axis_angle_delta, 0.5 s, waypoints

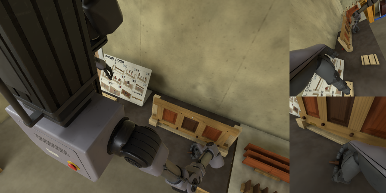R 431 -392 -2, -16 44 -88, 97 25 -5, 13, tips 16 27 108, 23 66 110, 5 44 74, -11 40 66, -27 38 59. L 440 260 374, 0 1 -100, -50 87 1, 96, tips 15 12 123, 26 -105 124, 5 -106 125, -16 -106 122, -40 -102 103. Base. Camera -195 -339 1141, 60 29 -74, 45 -89 2

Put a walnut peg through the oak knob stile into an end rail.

right position: 0.0 0.0 -0.1; rotation: 0.20 0.09 0.98 0.3; gripper: 0.4; thumb: -0.1 0.5 0.1; index: 0.0 -1.0 0.0; middle: 0.0 0.0 0.0; ring: 0.0 0.0 0.0; little: 0.0 0.0 0.0
left position: 0.0 -0.1 0.1; rotation: 0.19 -0.10 -0.98 0.5
base: 0.0 0.0 0.0
